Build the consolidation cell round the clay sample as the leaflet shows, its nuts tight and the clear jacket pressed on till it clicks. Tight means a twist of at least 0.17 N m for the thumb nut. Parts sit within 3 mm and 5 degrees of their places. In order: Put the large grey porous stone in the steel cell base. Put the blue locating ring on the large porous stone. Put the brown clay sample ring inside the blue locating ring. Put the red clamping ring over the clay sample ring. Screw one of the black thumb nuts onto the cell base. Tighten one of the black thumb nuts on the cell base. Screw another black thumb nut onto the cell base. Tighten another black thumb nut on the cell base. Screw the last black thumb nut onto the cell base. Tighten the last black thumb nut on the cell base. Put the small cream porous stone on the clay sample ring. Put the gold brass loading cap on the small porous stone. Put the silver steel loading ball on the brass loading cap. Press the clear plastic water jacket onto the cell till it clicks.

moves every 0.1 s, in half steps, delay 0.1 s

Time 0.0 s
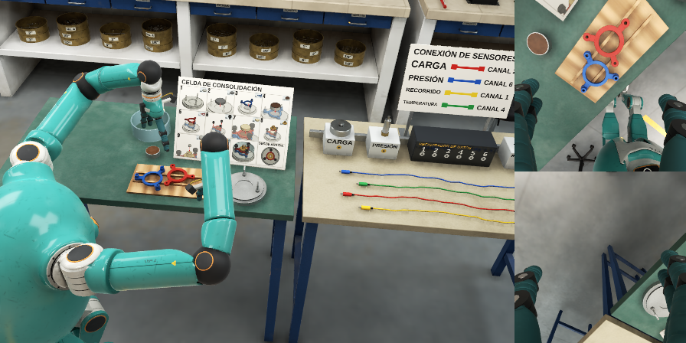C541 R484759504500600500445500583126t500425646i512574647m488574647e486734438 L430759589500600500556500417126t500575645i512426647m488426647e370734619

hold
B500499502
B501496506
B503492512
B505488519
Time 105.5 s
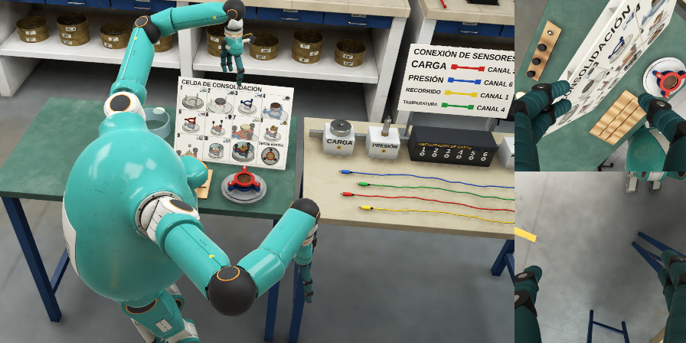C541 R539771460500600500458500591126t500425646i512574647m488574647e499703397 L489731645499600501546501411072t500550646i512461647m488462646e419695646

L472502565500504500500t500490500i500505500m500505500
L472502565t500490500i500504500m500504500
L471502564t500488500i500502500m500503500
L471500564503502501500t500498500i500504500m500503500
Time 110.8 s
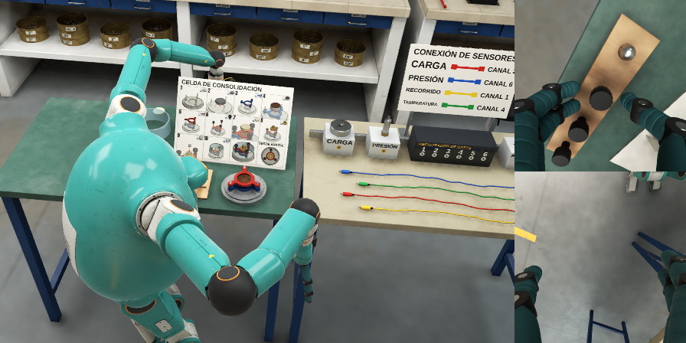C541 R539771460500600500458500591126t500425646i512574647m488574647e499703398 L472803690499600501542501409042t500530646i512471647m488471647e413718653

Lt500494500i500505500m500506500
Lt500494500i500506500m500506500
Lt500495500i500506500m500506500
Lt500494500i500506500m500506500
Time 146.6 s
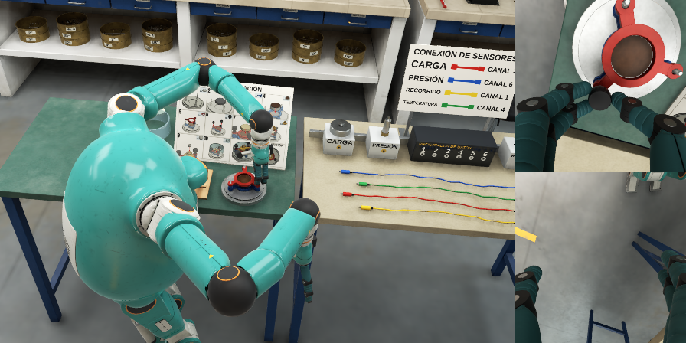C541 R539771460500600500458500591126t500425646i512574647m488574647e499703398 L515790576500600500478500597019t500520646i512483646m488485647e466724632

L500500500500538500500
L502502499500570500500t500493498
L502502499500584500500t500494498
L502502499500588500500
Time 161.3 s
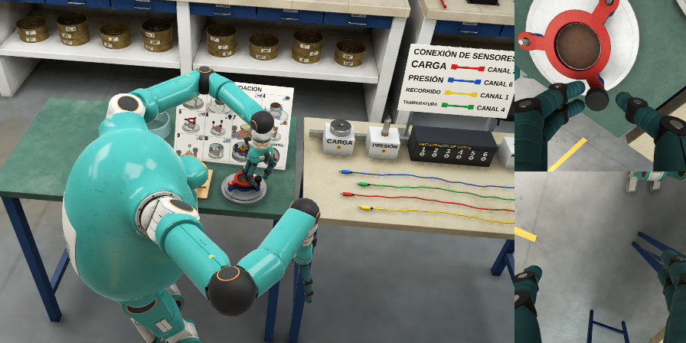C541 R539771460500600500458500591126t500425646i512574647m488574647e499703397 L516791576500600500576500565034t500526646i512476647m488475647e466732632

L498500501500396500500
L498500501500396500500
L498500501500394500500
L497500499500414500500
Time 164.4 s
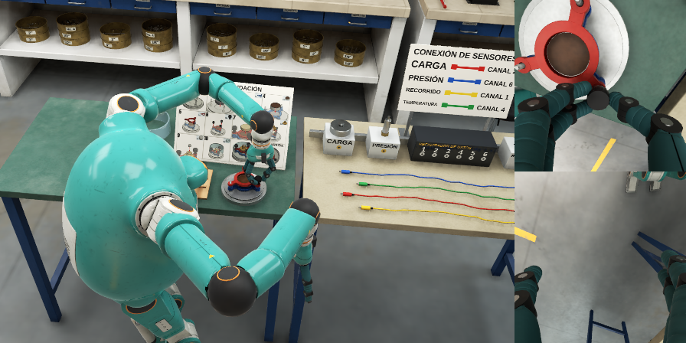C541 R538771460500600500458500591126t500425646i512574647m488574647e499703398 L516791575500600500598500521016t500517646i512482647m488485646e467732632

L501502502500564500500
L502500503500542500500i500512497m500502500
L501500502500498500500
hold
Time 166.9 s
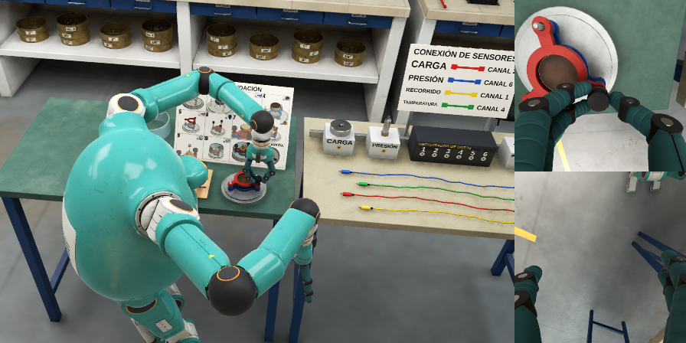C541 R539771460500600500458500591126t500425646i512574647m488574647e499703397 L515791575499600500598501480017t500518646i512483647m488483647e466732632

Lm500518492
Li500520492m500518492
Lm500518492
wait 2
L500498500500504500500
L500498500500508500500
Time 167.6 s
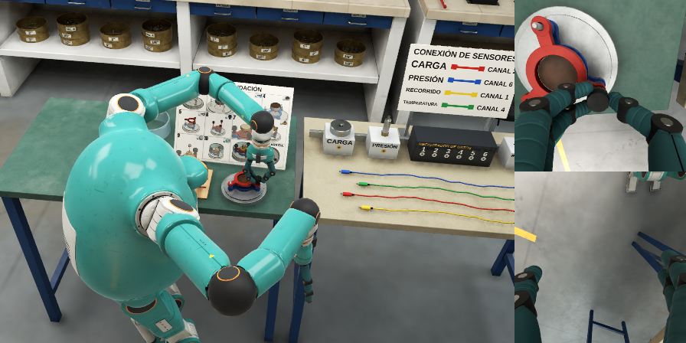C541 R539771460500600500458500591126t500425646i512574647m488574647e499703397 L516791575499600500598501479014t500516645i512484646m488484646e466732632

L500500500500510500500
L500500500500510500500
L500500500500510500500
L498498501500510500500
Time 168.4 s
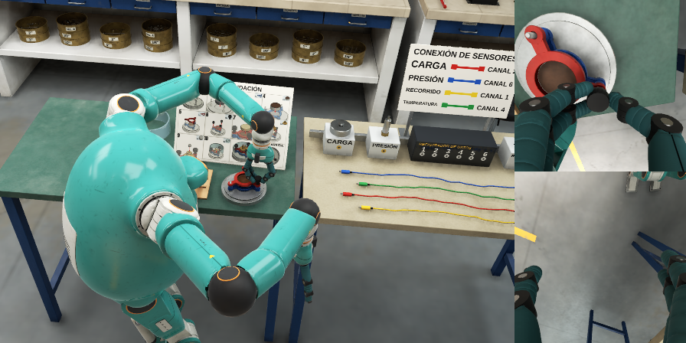C541 R539771460500600500458500591126t500425646i512574647m488574647e499703397 L516791575499600500594501467014t500516645i512484647m488485646e467732631

hold
L500500500500504500500
L498500501501504502500
L498498501500504500500
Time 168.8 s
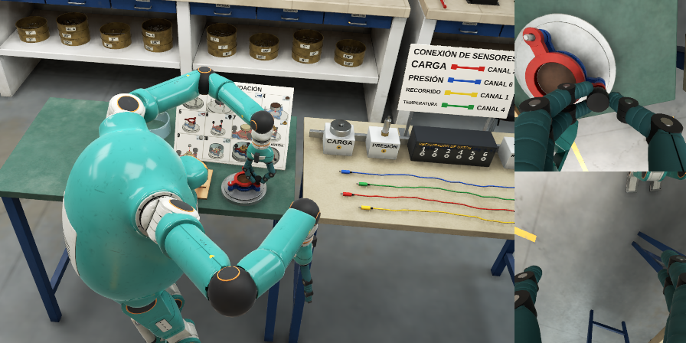C541 R539771460500600500458500591126t500425646i512574647m488574647e499703397 L516791575499600499593500464014t500516645i512484647m488485646e466732632

L498500501500504500500
L498500501500504500500
L500500500500504500500
L500500500500504500500
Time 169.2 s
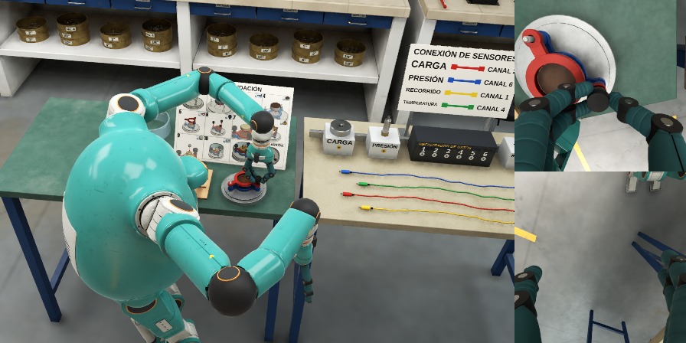C541 R539771460500600500458500591126t500425646i512574647m488574647e499703397 L516791575499600500593501462014t500516645i512484647m488485646e466732632

L500500500500504500500
L500500500500506500500
L500500500500508500500
L500500500500510500500
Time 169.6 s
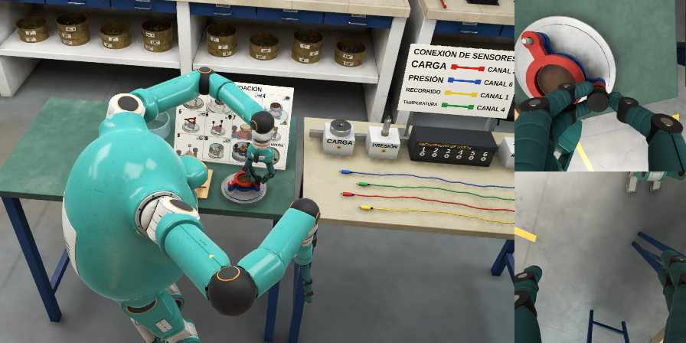C541 R539771460500600500458500591126t500425646i512574647m488574647e499703398 L516791575499600500591501460014t500516645i512484647m488485646e467732631

L500500500500510500500
L500500500500510500500
L498500501499510498500
L498500501499510498500
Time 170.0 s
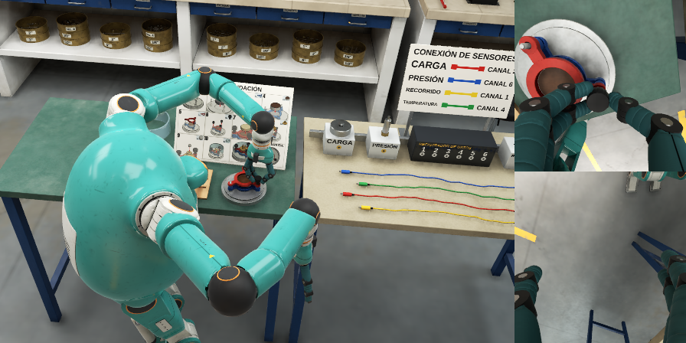C541 R539771460500600500458500591126t500425646i512574647m488574647e499703397 L516791575499600500589501454014t500516645i512484647m488485646e467732631

L500500500500510500500
L499500498500512500500
L499500498500512500500
L500500500500510500500
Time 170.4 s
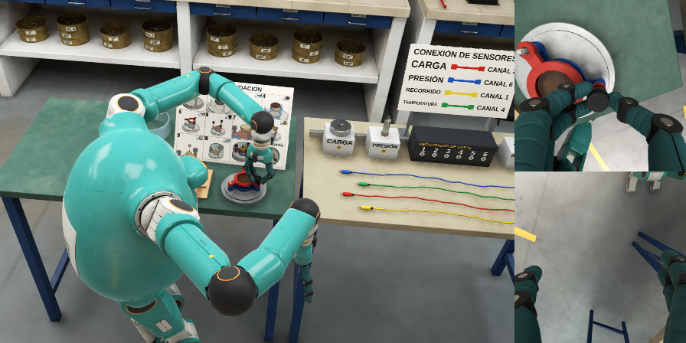C541 R539771460500600500458500591126t500425646i512574647m488574647e499703397 L515791575499600500585500447014t500516645i512484647m488485646e467732631

L500500500500510500500
L500498500500510500500
L500498500500510500500
L500500500500510500500
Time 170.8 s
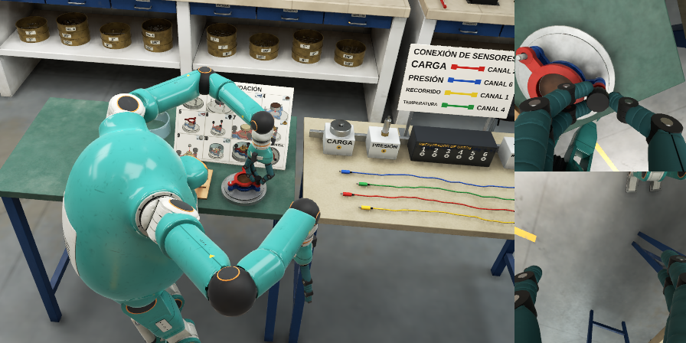C541 R539771460500600500458500591126t500425646i512574647m488574647e499703397 L515791575499600500581501442014t500516645i512484647m488485646e467732631

L500498500500512500500
L500498500500512500500
L500498500499510498500
L500498500499510498500
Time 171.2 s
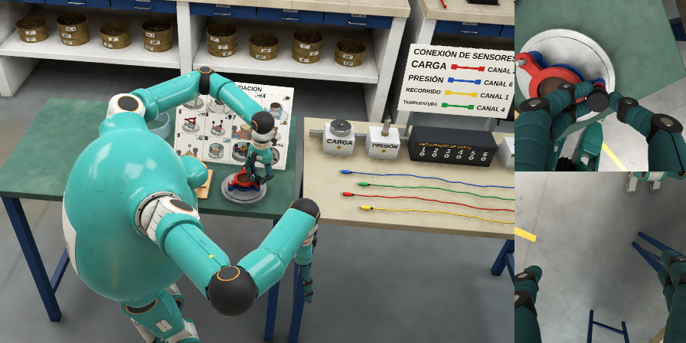C541 R539771460500600500458500591126t500425646i512574647m488574647e499703397 L515791575499600500577501436014t500516645i512484647m488485646e467732631

L499498498500512500500
L499500498500510500500
L500500500500508500500
L498498501500506500500t500476488i500520491m500519492
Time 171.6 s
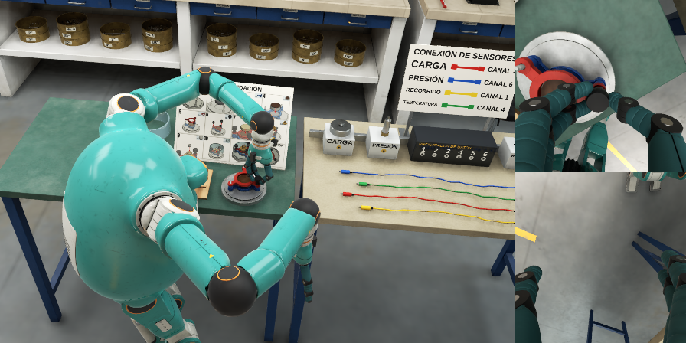C541 R539771460500600500458500591126t500425646i512574647m488574647e499703397 L515791575499600500573501432014t500516645i512484647m488485646e467732631

L500500500500506500500
L500500500500498500500
hold
hold
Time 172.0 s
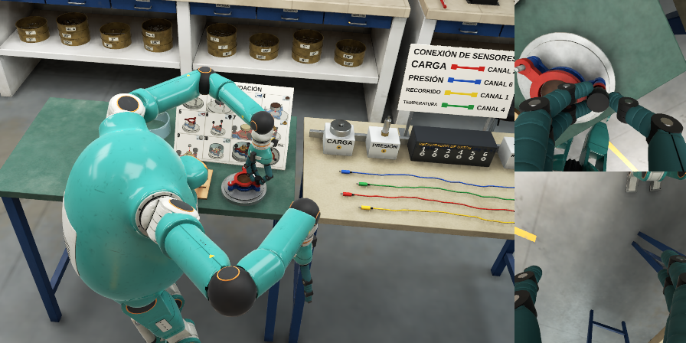C541 R539771460500600500458500591126t500425646i512574647m488574647e499703397 L515791575499600500573501432014t500516645i512484647m488485646e467732631

hold
hold
L500500500500506500500
L499500498500510500500
L500500500500510500500
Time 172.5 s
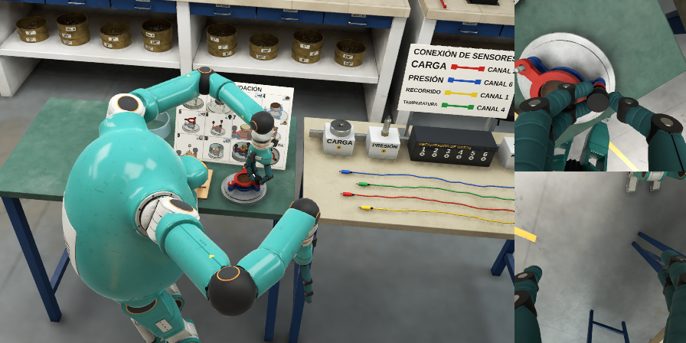C541 R539771460500600500458500591126t500425646i512574647m488574647e499703397 L515791575499600500571501430014t500516645i512484647m488485646e467732631

L500500500500510500500
hold
L500500500500504500500
hold
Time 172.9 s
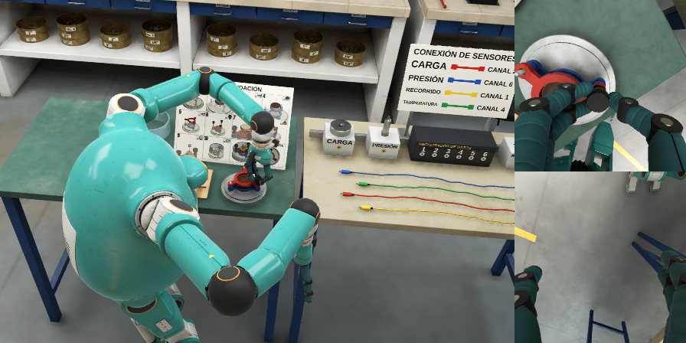C541 R539771460500600500458500591126t500425646i512574647m488574647e499703397 L515791575499600500568501427014t500516645i512484647m488485646e467732631

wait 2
Lt500487495i500510496m500510496
Lt500501500i500501500m500501500
Lt500502500i500499500m500499500
Lt500503500i500498500m500497500
Lt500503500i500497500m500496500
Lt500507500i500492500m500492500
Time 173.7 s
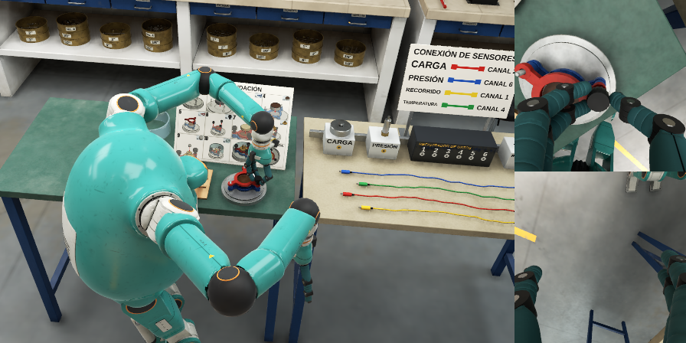C541 R538771460500600500458500591126t500425646i512574647m488574647e499703397 L515791575499600500568501426019t500519645i512482647m488483646e467732631

L500500500t500512500i500486500m500485500
Li500489500m500489500
hold
Li500498500
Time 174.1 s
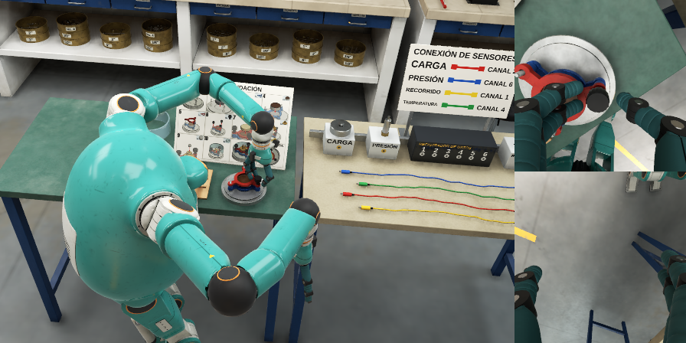C541 R539771460500600500458500591126t500425646i512574647m488574647e499703397 L515791575499600500567501426040t500529646i512471647m488471647e467732631

hold
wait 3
L500484500
L500468500
L499464498
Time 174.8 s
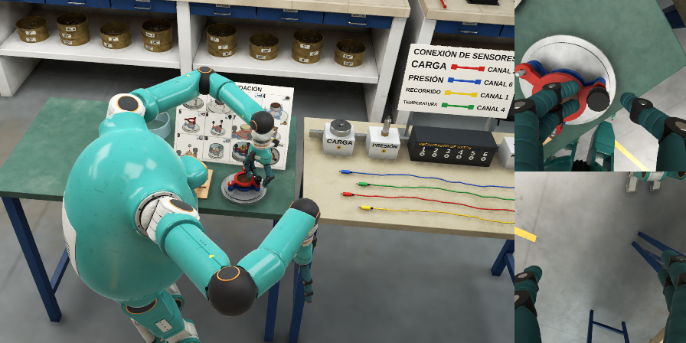C541 R539771460500600500458500591126t500425646i512574647m488574647e499703398 L515790575499600500567501426045t500531645i512469647m488469646e467731631

L499466498
L500466500
L499462503
L496452512500502500500
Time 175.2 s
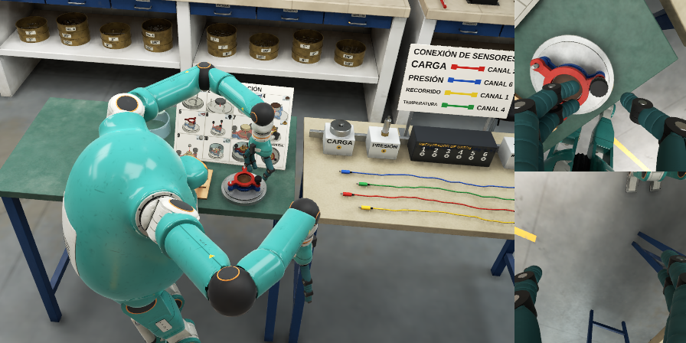C541 R539771460500600500458500591126t500425646i512574647m488574647e499703397 L515782575499600500567501426045t500531645i512469647m488469646e467727631

L490442524500506500500
L487436531499506498500
L487434531500506500500
L486434529500506500500
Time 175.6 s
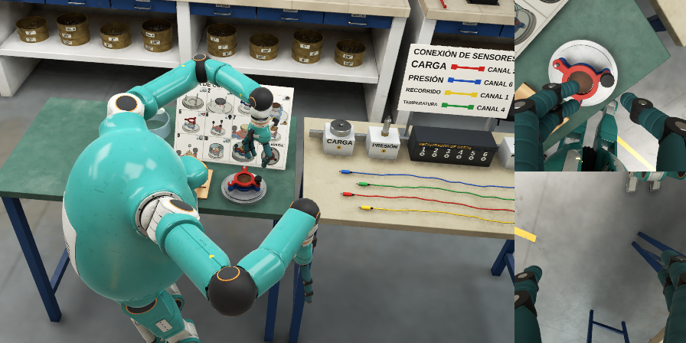C541 R539771460500600500458500591126t500425646i512574647m488574647e499703397 L513770579500600500565500424045t500531645i512469647m488469646e463721634

L485436527500506500500
L486436529500506500500e474460511
L484440533500506500500e468448510
L477452545500506500500
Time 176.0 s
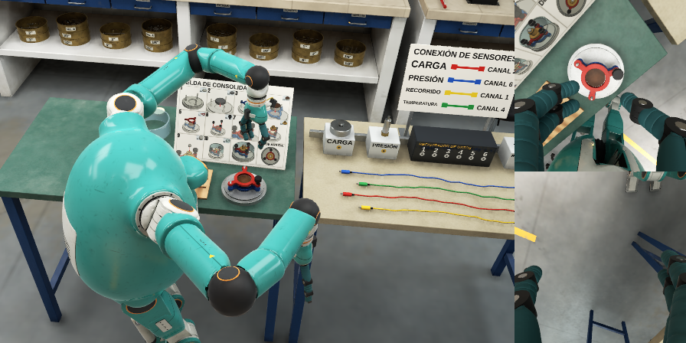C541 R539771460500600500458500591126t500425646i512574647m488574647e499703397 L510756586500600500562500421045t500531645i512469647m488469646e458713637

L472468558
L472474565501504502500
L472476565
L472476565500504500500
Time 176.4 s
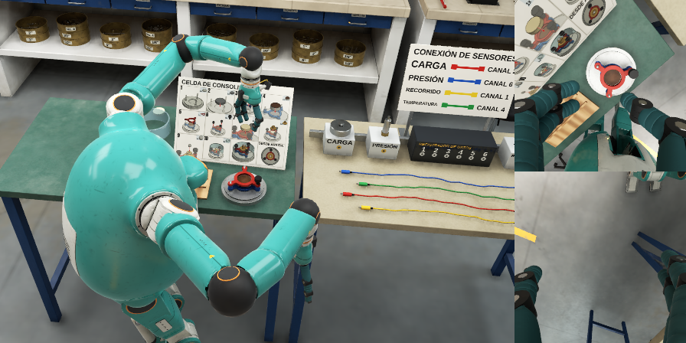C541 R539771460500600500458500591126t500425646i512574647m488574647e499703397 L505747597500600500559500419045t500531645i512469647m488469646e448708642

L472476568e439478518
L472474568500504500500e439468513
L472472568
L472474568501502502500
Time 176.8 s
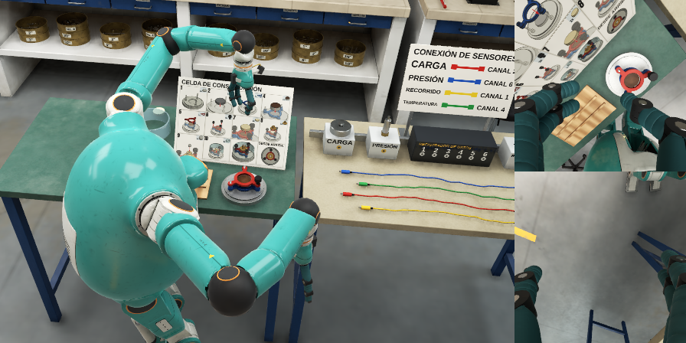C541 R539771460500600500458500591126t500425646i512574647m488574647e499703397 L499741612501600500556500417045t500531645i512469647m488469646e435703646

L471472566500504500500
L471476564500504500500
L471476564501504502500
L474472564
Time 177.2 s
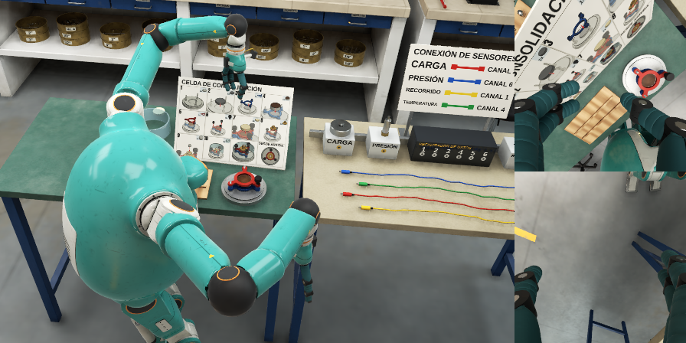C541 R539771460500600500458500591126t500425646i512574647m488574647e499703398 L492736627500600499554499416045t500531645i512469647m488469646e425703648

L472474565500502500500
L467486564500504500500
L460496562
L460500562503504501500
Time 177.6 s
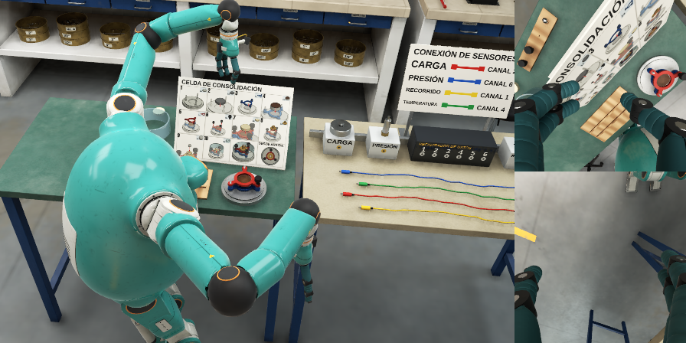C541 R539771460500600500458500591126t500425646i512574647m488574647e499703398 L486731641500600499552499415045t500531645i512469647m488469646e417702649

L461502563
L462502565500504500500e462496497
L461502566500504500500
L461502566
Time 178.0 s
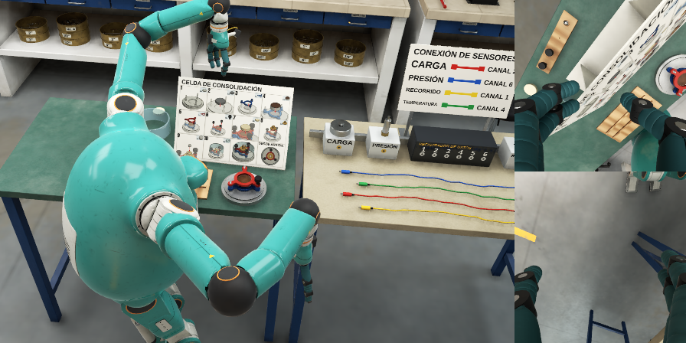C541 R538771460500600500458500591126t500425646i512574647m488574647e499703397 L477731655500600500550500413045t500531645i512469647m488469646e409703649

L461508566501502502500
L462502565501504502500
L461500566
L459500564502504499500
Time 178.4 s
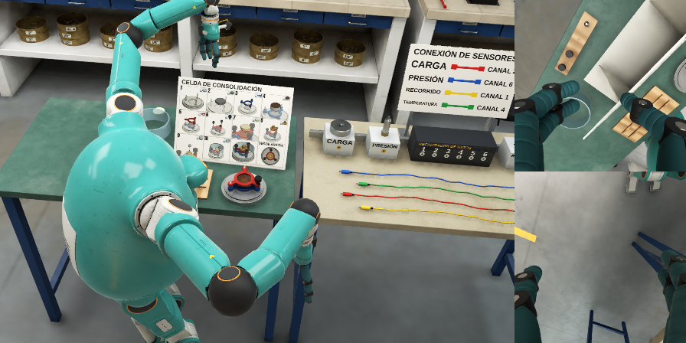C541 R539771460500600500458500591126t500425646i512574647m488574647e499703397 L468732669500600500548500412045t500531645i512469647m488469646e403703649

L460504562502504499500
L474526547
L489550530501502502500
L496560522501504502500
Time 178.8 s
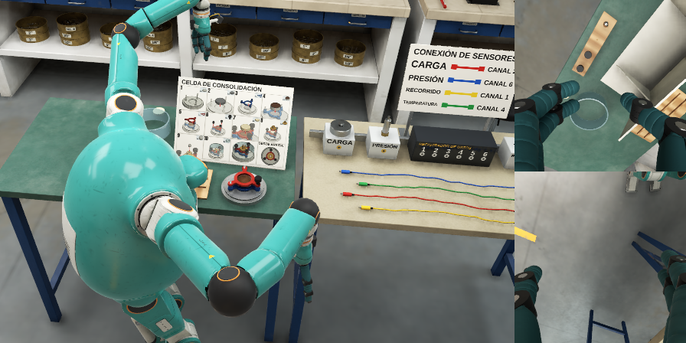C541 R538771460500600500458500591126t500425646i512574647m488574647e499703397 L461734682500600500546500411045t500531645i512469647m488469646e400704648

L493560522
L490560521502502499500
L490562521502504499500
L493562522500504500500
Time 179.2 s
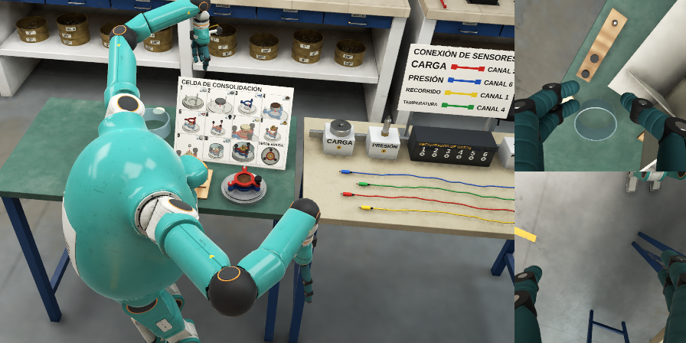C541 R539771460500600500458500591126t500425646i512574647m488574647e499703397 L459747687499600501544501410045t500531645i512469647m488469646e397706649

L495564521
L497568514
L497574507
L500576500
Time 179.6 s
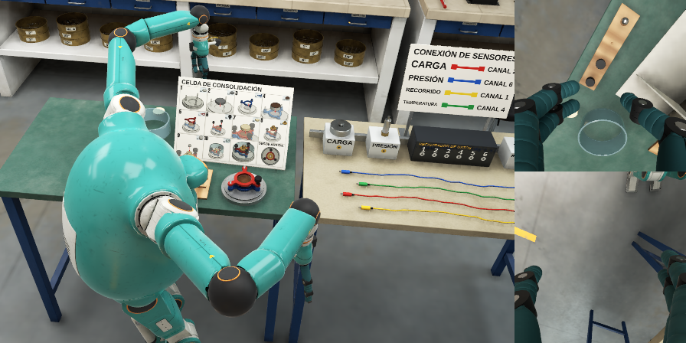C541 R539771460500600500458500591126t500425646i512574647m488574647e499703397 L458762691499600500542501409045t500531645i512469647m488469646e396709649

L501576497
L501578497
L499576498
L501564497
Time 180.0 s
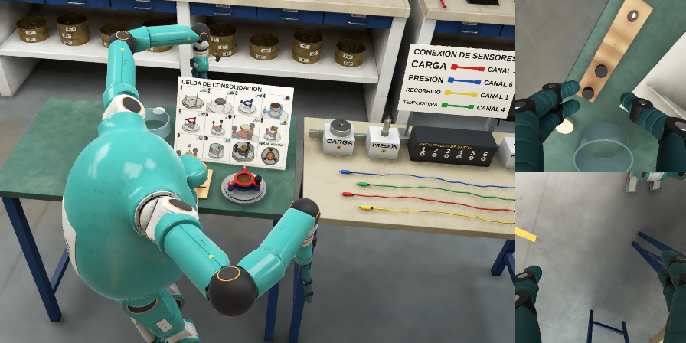C541 R539771460500600500458500591126t500425646i512574647m488574647e499703397 L458779691499600501542501409045t500531645i512469647m488469646e396712650

L501548497
L502532499
L501524502e506500501
L501516502
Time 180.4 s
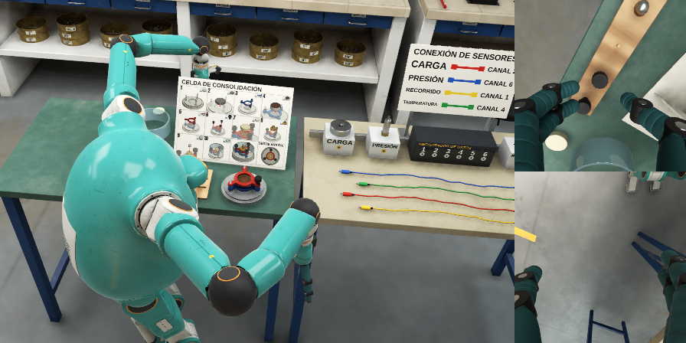C541 R539771460500600500458500591126t500425646i512574647m488574647e499703397 L458790690499600500542501409045t500531645i512469647m488469646e397716651

L500512500
hold
hold
hold
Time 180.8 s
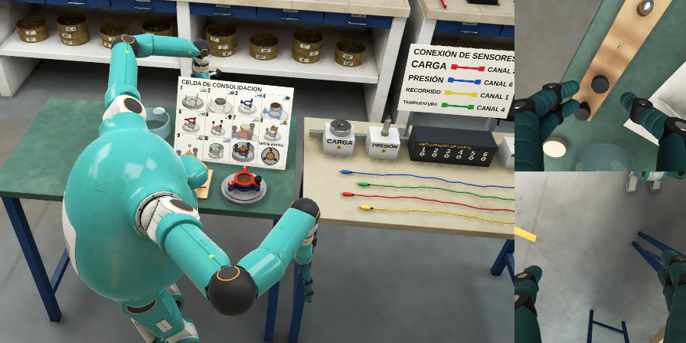C541 R539771460500600500458500591126t500425646i512574647m488574647e499703397 L458793691500600501542501409045t500531645i512469647m488469646e398715651

hold
L502514499
L502526499
L502532499
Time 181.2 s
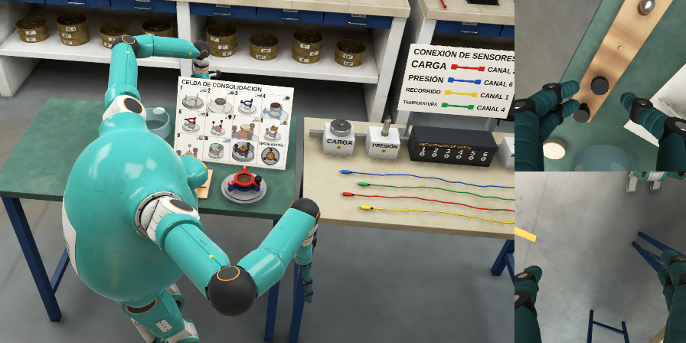C541 R539771460500600500458500591126t500425646i512574647m488574647e499703397 L458795691499600501542501409045t500531645i512469647m488469646e398716651

L503528501
L501524502
L498518501
L500514500
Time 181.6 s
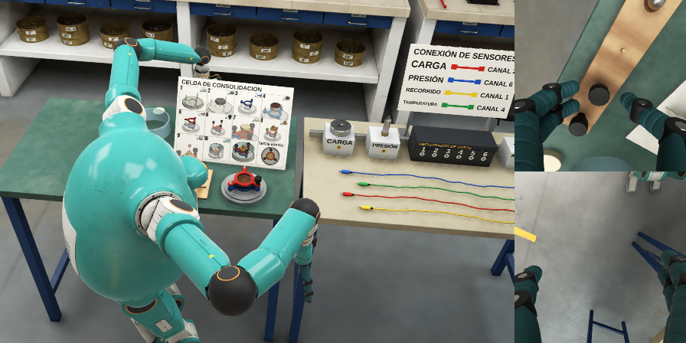C541 R539771460500600500458500591126t500425646i512574647m488574647e499703398 L458801691499600501542501409045t500531645i512469647m488469646e399718652

L502510499
L500506500
hold
L500500500
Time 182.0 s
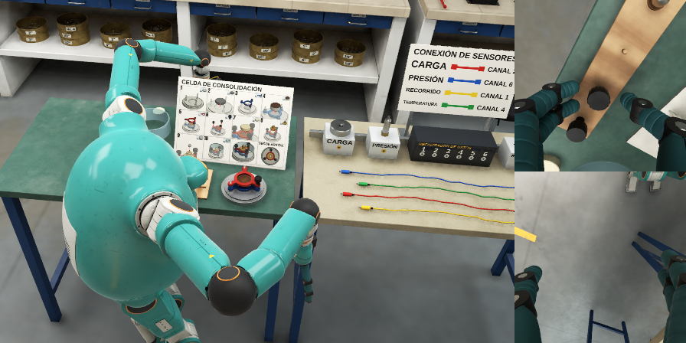C541 R539771460500600500458500591126t500425646i512574647m488574647e499703397 L458802691499600501542501409045t500531645i512469647m488469646e400719652

hold
Lt500496500i500505500m500504500
Lt500495500i500506500m500505500
L500502500t500495500
Lt500495500i500506500m500505500
Lt500495500i500506500m500505500
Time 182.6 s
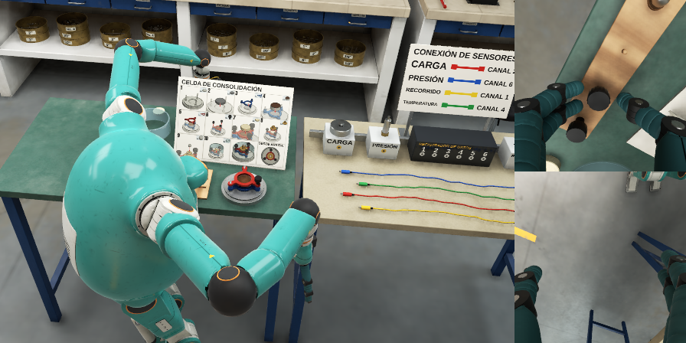C541 R539771460500600500458500591126t500425646i512574647m488574647e499703397 L458803691500600501542501409035t500527645i512475647m488474646e400719652

Lt500495500i500506500m500505500
Lt500495500i500506499m500505500
Lt500495500i500506499m500505500
Lt500495500i500506500m500505500
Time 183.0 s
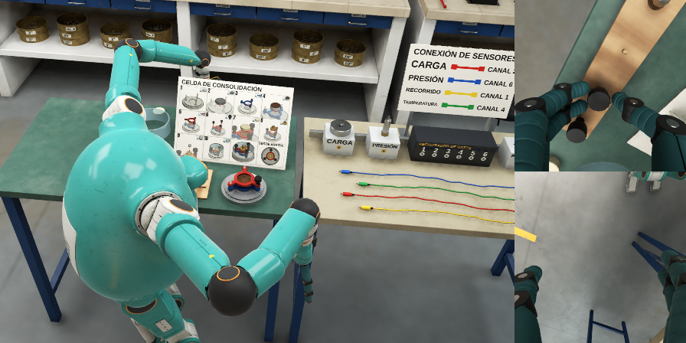C541 R539771460500600500458500591126t500425646i512574647m488574647e499703397 L458803691499600501542501409024t500521645i512481647m488479646e400719652

Lt500495500m500505500
Lt500501500i500499500m500505500
Lt500501500m500505500
Lt500498499i500503499m500501500
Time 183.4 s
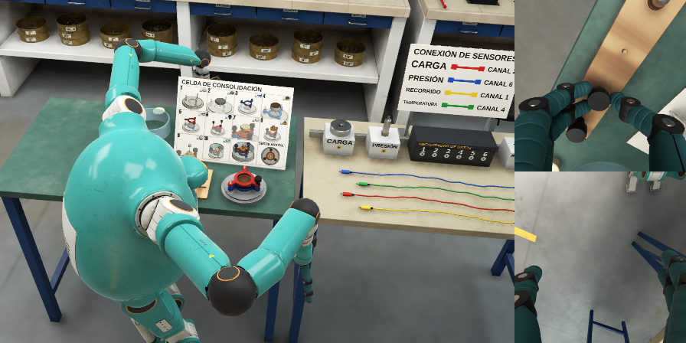C541 R539771460500600500458500591126t500425646i512574647m488574647e499703397 L458803691500600501542501409019t500519646i512483647m488484647e400719652

Lt500493498i500506499m500501499
Lt500492498i500506499
Lt500494498
Lt500494498m500503499
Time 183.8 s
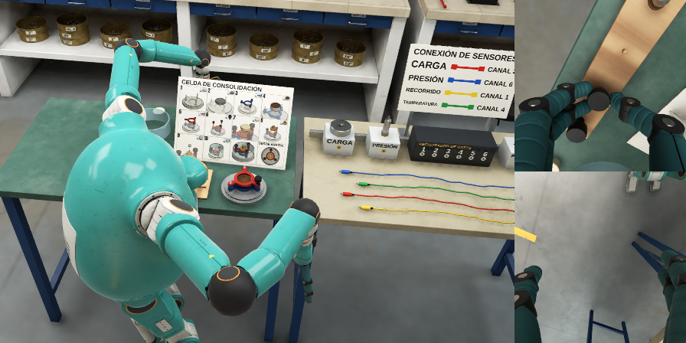C541 R539771460500600500458500591126t500425646i512574647m488574647e499703397 L458803691499600501542501409017t500518646i512483647m488484647e400719652

Li500506498m500504499
hold
Lt500494498i500507498
hold
L500498500
L500494500t500493498
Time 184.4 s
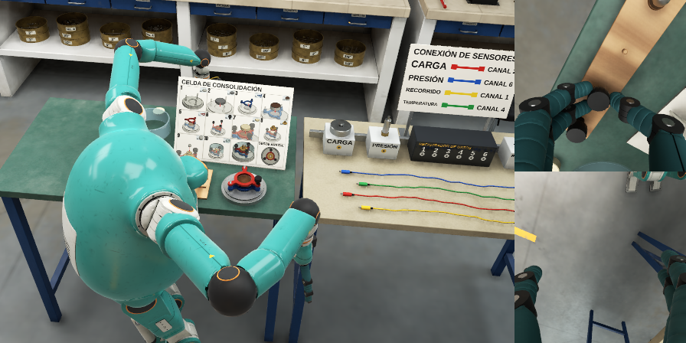C541 R539771460500600500458500591126t500425646i512574647m488574647e499703397 L458803691499600501542501409017t500518645i512484647m488484646e400719652

L500488500m500504499
L500486500
L500486500i500508497
L502486499m500505498
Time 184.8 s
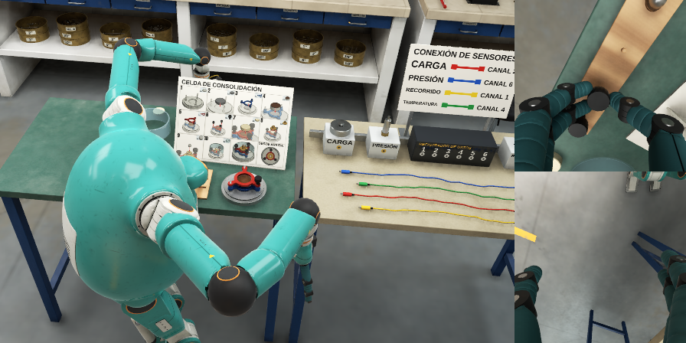C541 R539771460500600500458500591126t500425646i512574647m488574647e499703397 L458800691500600501542501409017t500518646i512483647m488484647e399718652

L503486501
L501486502
L500488500t500492497
hold
